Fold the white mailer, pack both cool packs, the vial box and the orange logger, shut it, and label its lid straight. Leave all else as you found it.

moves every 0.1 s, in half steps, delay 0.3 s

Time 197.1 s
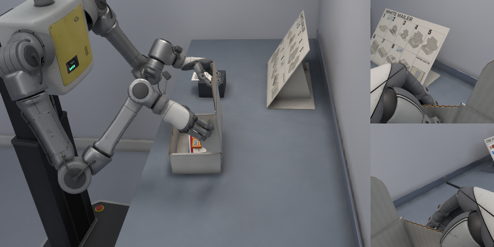C533 R501695539562571534548500413024t515530634i525571635m507571635r489571631e395716516 L512696605547571447425500434000t517457633i523445634m506437634r489428630e440714678

Lt500473487
Lt500473487
R498498502 Lt500473487r500502500
Ri500499500m500499500r500499500 Lt500477490i498515493m500506498
Rt501504500i500496500m500495500r500496500 Lt500490496i499506497m500503499r500501500
Ri500495500m500495500r500495500 Lt500501500i500499500m500500499r500499500
Rt501504500i500495500m500495500r500495500 Lm500499500
Rt500503500i500495500m500500499r500495500 Li500499500r500499500
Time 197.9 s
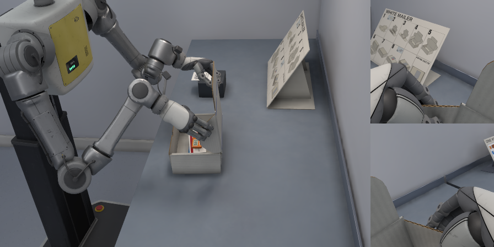C533 R501695539562571534548500413022t515531634i525569635m507569636r489570631e395716516 L512696605547571447425500434000t517457634i523444634m506437635r489428631e440714678

Rt500503501i500495500m500501500r500495500 Lt500500499i500499500m500499500r500499500
Rt500503500i500497500r500495500 Lt500501500i500498500m500498500r500498499
Rt501504500i500501500r500494500 Lt499506500i500493501m500494500r500494499
Rt501505500r500494500 Lt498511500i501487501m500490500r500492500
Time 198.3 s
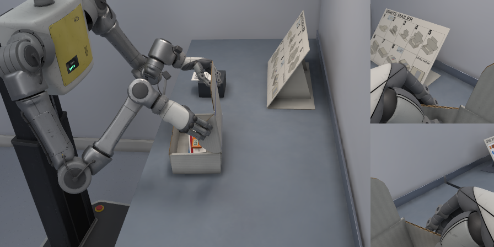C533 R501695539562571534548500413013t516536634i525563636m507567635r489564632e395716516 L512695605547570447425500434005t517460634i523443635m507434635r489425631e440714678

Rr500500499 Lt497516499i501485500m500489500r499489500
Rt501504500 Lt498515500i501486500m500489500r499488500
Rt500503499i500497499m500498499r500501500 Lt499507500m500494500r500494500
Rt501514495i499491497m500495498r500498499 Lm500498500r500499500
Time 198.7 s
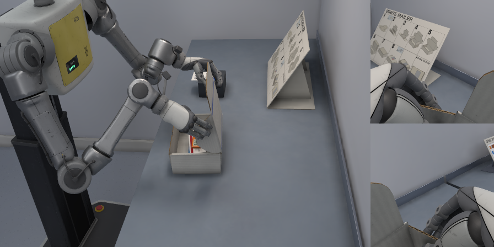C533 R501695539562571534548500413009t517540635i525564636m507567636r489559632e395716516 L512696605547570447425500433023t516468634i524433635m507426635r489418631e440714678

Rt503525489i498485495m499492497r500496499 Lm500501500r500502501
Rt503529486i497485494m499492497r500495498 Lm500502500r500503500
Rt503527486 L498498502500506500500m500502500r500503500
Rt503528486i497485493m500495498 L496496506500516500500r500503500
